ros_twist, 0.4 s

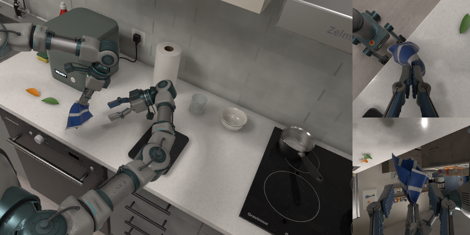R 541 -31 128, -57 71 -43, -78 -62 1, 55. L 479 44 189, -25 33 -91, 78 62 1, 2. Base. Camera -94 -518 931, 66 24 -71, 46 -88 14

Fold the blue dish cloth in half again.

right_twist: {linear: {x: 0.015, y: -0.018, z: 0.031}, angular: {x: 0.06, y: 0.05, z: 0.00}}
right_gripper: {position: 0.055}
left_twist: {linear: {x: -0.005, y: 0.012, z: 0.038}, angular: {x: -0.42, y: -0.32, z: 0.00}}
left_gripper: {position: 0.000}
cmd_vel: {linear: {x: 0.000, y: 0.000}, angular: {z: 0.000}}
